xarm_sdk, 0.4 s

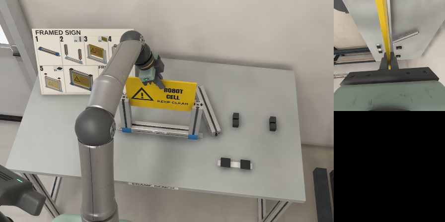R 560 -120 345, 0 -43 -90, 100 0 0, 6. Camera -268 -197 1475, 54 4 -84, 10 -99 2
arm.set_servo_cartesian([559.7, -120.0, 344.8, 180.0, 25.2, 90.0])
arm.set_gripper_position(44)

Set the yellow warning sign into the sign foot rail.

arm.set_servo_cartesian([559.3, -119.9, 334.9, 179.8, 24.8, 89.9])
arm.set_gripper_position(0)
